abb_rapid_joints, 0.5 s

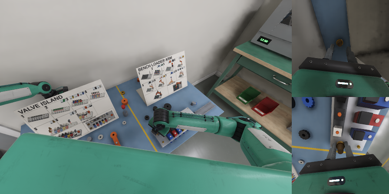R joints 47 25 -88 119 48 -95 124, 350 -29 49, 0 0 -100, -53 -85 0, 27. L joints 89 84 -123 89 103 -51 -73, 446 608 62, 6 -17 -98, -94 -33 0, 41. Torso joints 753. Base. Camera 128 13 715, 58 8 -81, 14 -99 0
T_ROB_R: MoveAbsJ [47.4,24.9,-87.8,119.4,48.1,-94.6,124.0], vmax, fine, tool0;
T_ROB_R: g_MoveTo 27.5;
T_ROB_L: MoveAbsJ [88.7,84.4,-123.5,89.2,102.5,-51.3,-73.5], vmax, fine, tool0;
T_ROB_L: g_MoveTo 40.9;
Set_torso [753.4];
Set_base [0.0,0.0,0.0];

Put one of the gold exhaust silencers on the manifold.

T_ROB_R: MoveAbsJ [51.8,24.7,-92.2,119.2,51.0,-91.3,104.7], vmax, fine, tool0;
T_ROB_R: g_MoveTo 42.5;
T_ROB_L: MoveAbsJ [88.6,84.3,-123.5,89.1,102.6,-51.2,-73.5], vmax, fine, tool0;
